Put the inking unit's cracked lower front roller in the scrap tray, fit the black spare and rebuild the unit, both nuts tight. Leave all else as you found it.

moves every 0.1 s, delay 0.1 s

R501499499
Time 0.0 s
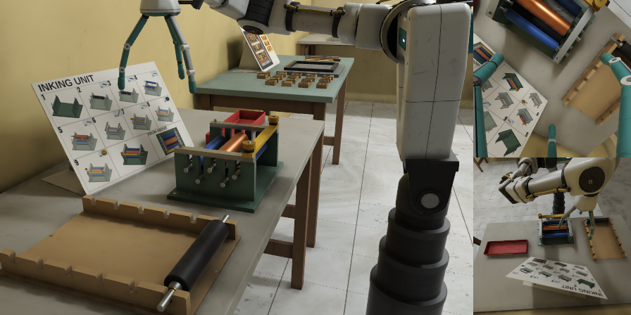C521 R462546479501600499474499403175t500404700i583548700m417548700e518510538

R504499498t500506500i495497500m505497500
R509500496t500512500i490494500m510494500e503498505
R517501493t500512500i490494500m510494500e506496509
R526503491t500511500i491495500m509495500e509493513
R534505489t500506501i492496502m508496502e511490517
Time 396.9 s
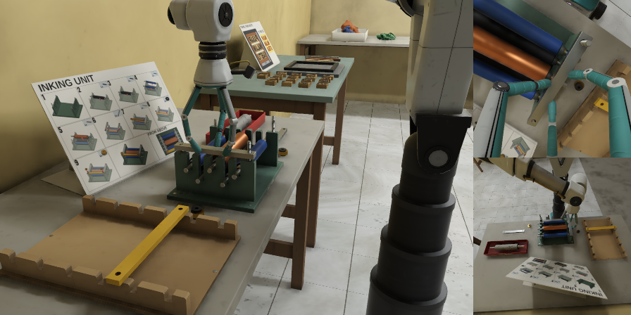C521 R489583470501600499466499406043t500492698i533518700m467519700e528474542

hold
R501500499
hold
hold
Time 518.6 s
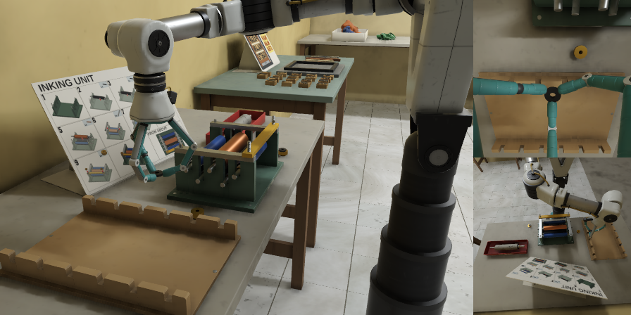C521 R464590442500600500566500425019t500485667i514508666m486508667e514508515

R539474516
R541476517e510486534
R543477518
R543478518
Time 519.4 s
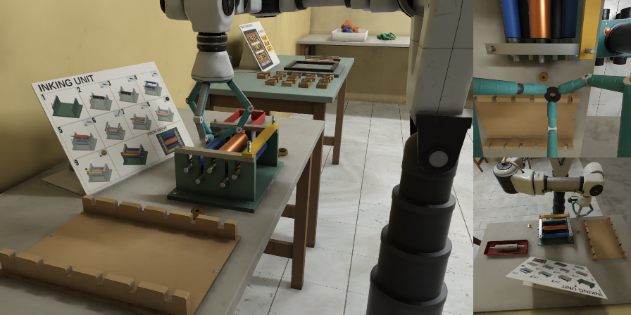C521 R493575455500600500566500425019t500485667i514508666m486508667e523500539

R536498517i496497499m505499498
R531500515
R527501512
R520499508
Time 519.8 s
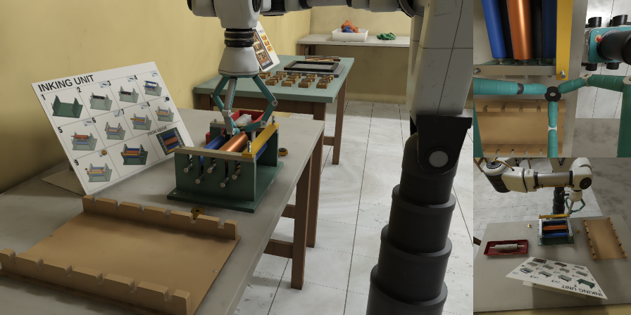C521 R505575461500600500566500425019t500485667i515508667m487509667e529500547

R514498504
R508498501
hold
R501499499
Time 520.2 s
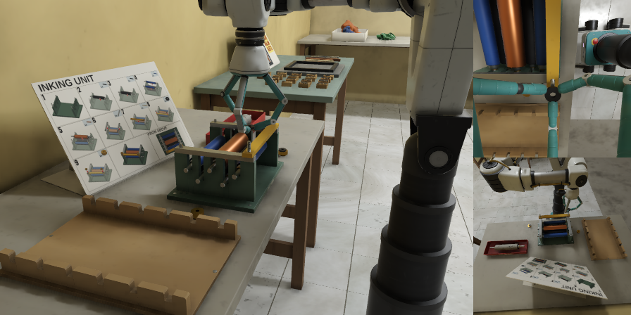C521 R509575462501600500566500425019t500485667i515508667m487509667e530500548

hold
hold
R500501499
R500504499
R501508499i495498497m503498498
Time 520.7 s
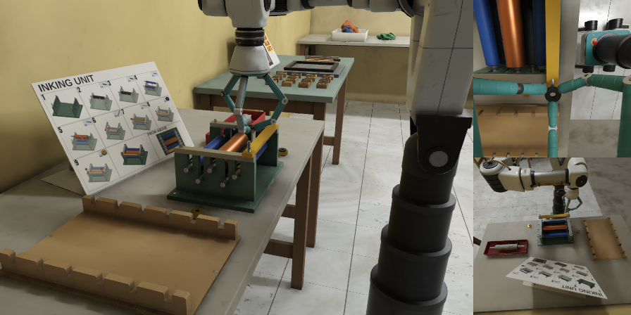C521 R509575462501600500566499425019t500485667i515508667m487509667e530500548

R501510498
R502511498
R502510497
R501508498
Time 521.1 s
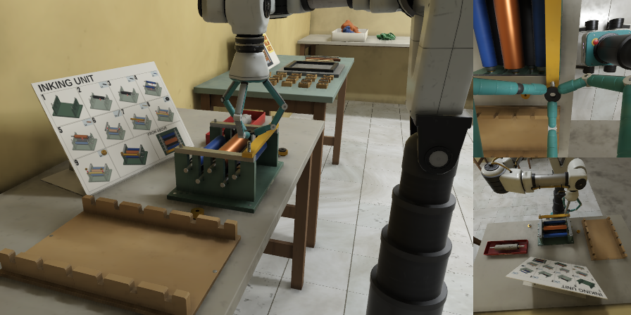C521 R509579462501600500566499425019t500485667i514508667m486508667e530503548

R501505499
hold
R501501499
hold
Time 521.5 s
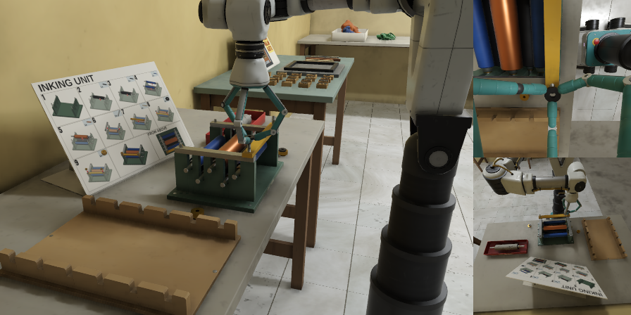C521 R509581462501600500566499425019t500485667i514508667m486508667e530504548

hold
hold
R500500499
R499501499
R499503498
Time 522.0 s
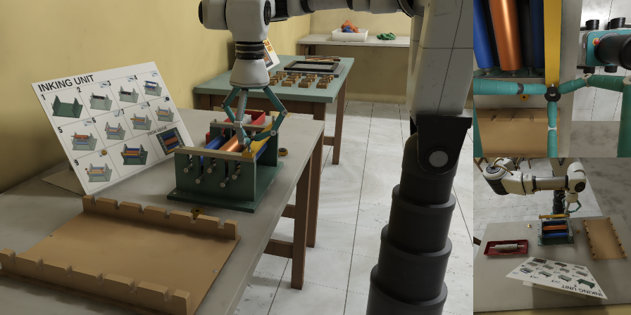C521 R508581462501600500566499425019t500485667i514508667m486508667e530504548

R500504498
R500505499
R500505499
hold
